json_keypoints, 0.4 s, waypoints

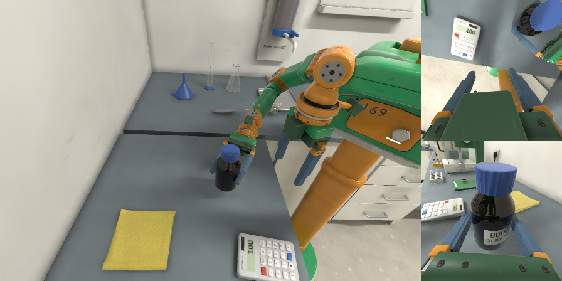R 362 -248 959, 92 27 -28, 28 -96 -3, 70. L 321 -108 1079, 0 1 -100, -48 -88 -1, 69. Camera 676 -35 1416, -56 -50 -66, -70 71 6
{"right": {"points": [251.5, -280.8, 993.3, 349.4, -204.9, 960.8, 374.3, -290.9, 958.2]}, "left": {"points": [321.3, -109.6, 1199.1, 299.9, -147.4, 1078.7, 342.7, -69.4, 1079.5]}}

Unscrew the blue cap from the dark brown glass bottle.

{"right": {"points": [250.7, -221.0, 993.0, 313.9, -116.1, 961.5, 364.6, -177.6, 959.3]}, "left": {"points": [320.9, -108.3, 1198.8, 295.6, -141.7, 1078.6, 346.0, -73.3, 1079.0]}}
